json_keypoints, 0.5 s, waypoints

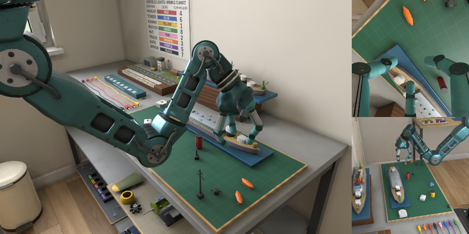R 527 -111 106, 10 -2 -100, -44 89 -6, 56, tips 0 -35 153, 32 18 153, -32 18 153. Base. Camera 57 -527 491, 49 74 -46, 82 -57 -5
{"arm": {"points": [515.3, -108.4, 225.1, 543.6, -144.9, 108.1, 510.0, -77.3, 103.4], "thumb": [0.0, -35.1, 152.6], "index": [31.9, 18.4, 152.6], "middle": [-31.5, 18.2, 152.8]}, "base": [0.0, 0.0, 0.000]}

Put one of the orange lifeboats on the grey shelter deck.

{"arm": {"points": [491.4, -192.1, 172.9, 503.5, -217.0, 53.1, 480.7, -168.2, 52.8], "thumb": [0.0, -24.9, 152.1], "index": [22.2, 12.9, 151.6], "middle": [-21.8, 12.8, 151.8]}}
